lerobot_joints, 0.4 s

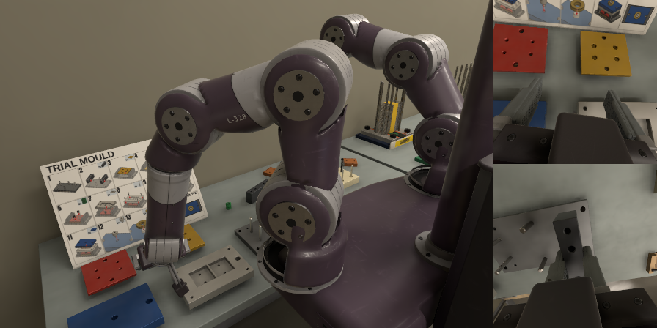R joints -9 34 30 96 0 21 10, 430 -128 103, 0 0 -100, -1 -100 0, 26. L joints 36 -1 96 71 123 36 -163, 423 315 95, 70 -10 -71, -14 -99 0, 94. Torso joints 833. Base. Camera -224 451 644, 76 -47 -44, -54 -84 -5
{"right_j1.pos": -9.3, "right_j2.pos": 33.9, "right_j3.pos": 29.6, "right_j4.pos": 95.9, "right_j5.pos": -0.1, "right_j6.pos": 20.6, "right_j7.pos": 10.0, "right_grip.pos": 27, "left_j1.pos": 35.8, "left_j2.pos": -1.5, "left_j3.pos": 96.2, "left_j4.pos": 70.7, "left_j5.pos": 122.7, "left_j6.pos": 35.8, "left_j7.pos": -162.8, "left_grip.pos": 100, "t1.pos": 833.4, "forward.pos": 0.0, "left.pos": 0.0, "turn_left.pos": 0.0}

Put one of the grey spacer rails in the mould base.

{"right_j1.pos": -9.5, "right_j2.pos": 34.6, "right_j3.pos": 29.8, "right_j4.pos": 95.5, "right_j5.pos": -0.1, "right_j6.pos": 20.1, "right_j7.pos": 10.1, "right_grip.pos": 12, "left_j1.pos": 35.8, "left_j2.pos": -1.4, "left_j3.pos": 96.3, "left_j4.pos": 70.7, "left_j5.pos": 122.7, "left_j6.pos": 35.8, "left_j7.pos": -162.8, "left_grip.pos": 100, "t1.pos": 833.5, "forward.pos": 0.0, "left.pos": 0.0, "turn_left.pos": 0.0}
